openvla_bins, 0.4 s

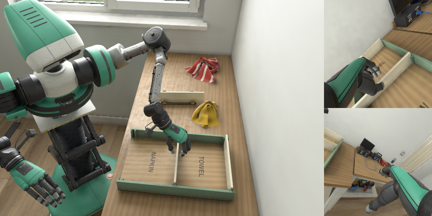R -357 274 859, 33 83 45, 79 3 -62, 96, tips 15 -12 123, 21 106 124, 4 106 125, -13 107 122, -28 104 102. L 66 187 1126, 3 79 61, -94 -18 28, 22, tips 15 -28 124, 21 -65 125, 4 -65 125, -13 -66 122, -28 -67 109. Base. Camera 975, 0 -75 -66

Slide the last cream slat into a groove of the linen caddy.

128 128 128 128 128 128 255 128 128 128 128 128 128 128 128 128 128 128 128 128 128 128 131 85 141 128 98 104 60 128 128 128 128 128 128 128 128 128 128 128 128 128 128 128 128 128 128
